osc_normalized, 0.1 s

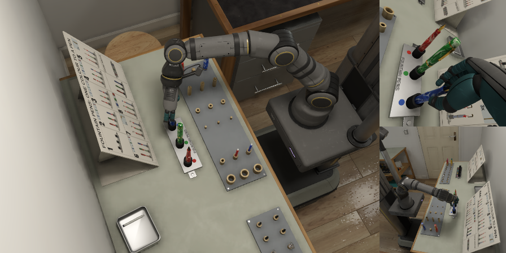R 562 -93 963, 0 -1 -100, 56 83 -1, 21, tips 13 22 105, 18 56 105, 3 56 105. Base. Camera 776 476 2148, -19 -39 -90, -92 38 3

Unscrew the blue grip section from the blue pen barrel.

[-0.003, -0.006, 0.000, -0.004, -0.009, -0.278, 0.46, 0.000, 0.000, 0.000, 0.000, 0.000, 0.000, 0.000, 0.000, 0.000, 0.000, 0.000, 0.000]
